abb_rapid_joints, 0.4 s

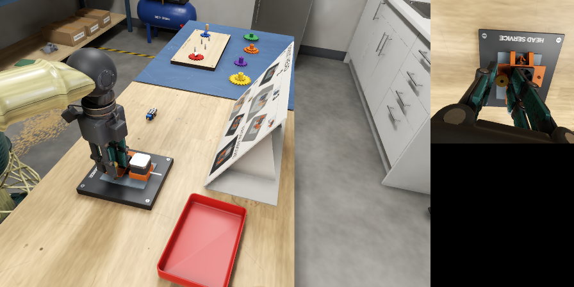R joints 117 21 81 103 114 85 -100, 644 92 85, 0 0 -100, 2 100 0, 28. Torso joints 423. Camera 1025 -255 573, -26 71 -65, 91 41 8
MoveAbsJ [116.8,20.9,80.7,102.9,114.3,85.2,-99.9], vmax, fine, tool0;
g_MoveTo 28.2;
Set_torso [422.6];

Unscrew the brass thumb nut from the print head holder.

MoveAbsJ [121.4,20.1,75.2,102.9,118.2,80.8,-60.3], vmax, fine, tool0;
